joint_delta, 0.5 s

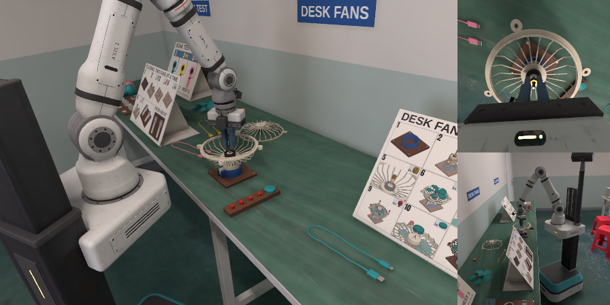R joints 27 22 130 0 28 147, 407 -173 114, -1 1 -100, 10 -99 -1, 12. Torso joints 523. Base. Camera -437 -687 603, 75 46 -46, 47 -87 -11

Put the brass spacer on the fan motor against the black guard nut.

R499516503500481501488 B500500500
